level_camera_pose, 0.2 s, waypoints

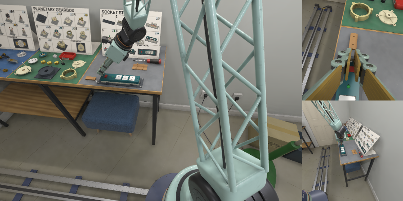R -294 519 658, -65 76 8, 13 0 99, 8. Base. Camera 590, 0 77 64, 100 0 0
R426630414435576508513500599008 B500500500

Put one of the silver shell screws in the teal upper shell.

R426630414435575508512500599000
